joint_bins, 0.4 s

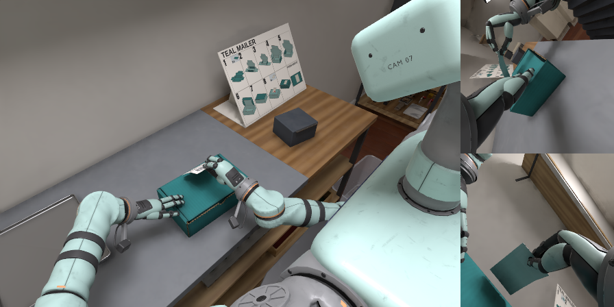R joints 11 6 -47 111 -64 -57 82, 460 -10 1008, 91 -2 -42, 42 12 90, 0, tips 14 35 104, 17 43 105, 5 41 105. L joints 49 53 -54 87 123 -64 -54, 485 156 900, 13 -13 -98, 7 99 -12, 24, tips 47 -87 62, 22 -120 81, 4 -128 86. Torso joints 305. Base. Camera 23 332 1575, 52 -51 -68, -70 -71 0

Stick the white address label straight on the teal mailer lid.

127 128 127 123 122 129 135 0 128 128 128 128 128 128 128 128 128 133 132 129 131 132 123 134 78 128 128 128 128 127 128 128 126 126 128 128 128 128
